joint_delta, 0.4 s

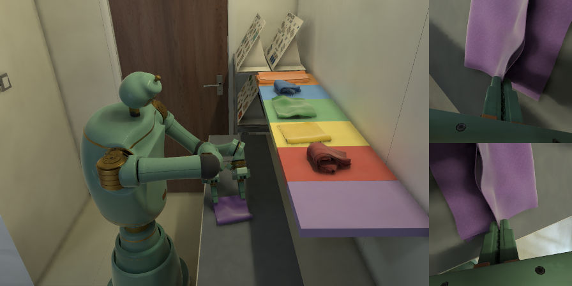R joints 98 -8 -111 95 134 -133 136, 383 -21 894, 19 -56 -80, 23 -77 59, 2. L joints 44 16 -38 102 86 -103 -80, 498 14 895, 16 -57 -80, -25 76 -60, 2. Torso joints 301. Base. Camera 525 -1073 1767, -11 87 -49, 99 11 -3

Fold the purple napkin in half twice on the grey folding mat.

R489437462442532472525501 L438520542520487566422501 T503
